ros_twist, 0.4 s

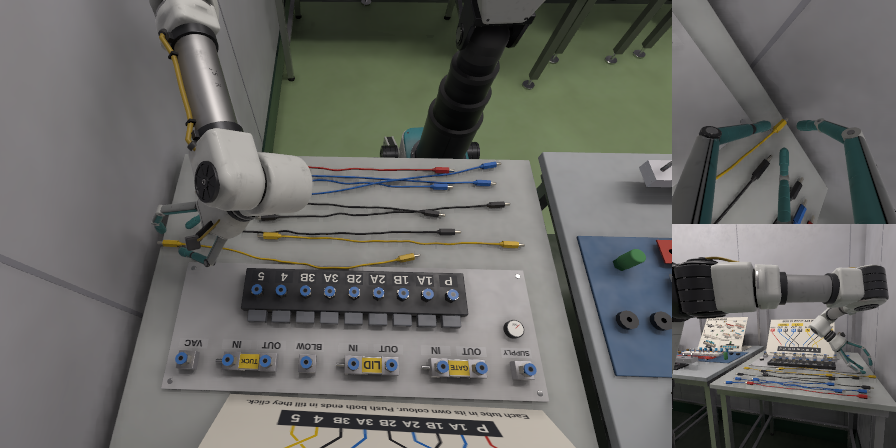R 483 -668 49, -8 -73 -68, -90 -25 37, 45, tips 0 -29 200, 25 15 200, -25 15 200. Base. Camera 762 -381 654, -43 0 -90, 3 100 -1

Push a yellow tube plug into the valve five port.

twist: {linear: {x: -0.003, y: -0.023, z: -0.015}, angular: {x: -0.04, y: 0.00, z: 0.00}}
gripper: {position: 0.032}
thumb: {thumb_x: 0.000, thumb_y: 0.019, thumb_z: 0.000}
index: {index_x: -0.016, index_y: -0.010, index_z: 0.000}
middle: {middle_x: 0.015, middle_y: -0.009, middle_z: 0.000}
cmd_vel: {linear: {x: 0.000, y: 0.000}, angular: {z: 0.000}}
